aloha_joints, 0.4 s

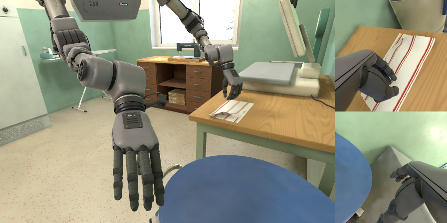R joints 41 -7 46 153 40 -160, 732 -115 873, 22 -13 -97, 97 -11 23, 96, tips 15 -12 123, 26 105 124, 5 106 125, -16 106 122, -40 102 103. L joints -38 56 109 36 -41 24, 291 492 815, -22 -1 -98, -98 -1 22, 12, tips 15 -33 124, 22 -61 126, 5 -61 125, -12 -61 122, -31 -62 109. Torso joints 521. Base. Camera 1012 -196 1136, -83 40 -38, 44 90 -4
[-0.660, 0.974, 1.897, 0.627, -0.717, 0.427, 0.13, 0.015, -0.033, 0.124, 0.022, -0.061, 0.126, 0.005, -0.061, 0.125, -0.012, -0.061, 0.122, -0.031, -0.062, 0.109, 0.718, -0.124, 0.805, 2.674, 0.702, -2.784, 1.00, 0.015, -0.012, 0.123, 0.026, 0.105, 0.124, 0.005, 0.106, 0.125, -0.016, 0.106, 0.122, -0.040, 0.102, 0.103, 0.521, 0.000, 0.000, 0.000]

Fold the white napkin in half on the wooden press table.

[-0.468, 0.723, 1.915, 0.537, -0.882, 0.228, 0.13, 0.015, -0.033, 0.124, 0.022, -0.061, 0.125, 0.005, -0.061, 0.125, -0.012, -0.061, 0.121, -0.031, -0.062, 0.109, 0.717, -0.126, 0.805, 2.673, 0.701, -2.784, 1.00, 0.015, -0.012, 0.123, 0.026, 0.105, 0.124, 0.005, 0.106, 0.125, -0.016, 0.106, 0.122, -0.040, 0.102, 0.103, 0.521, 0.000, 0.000, 0.000]
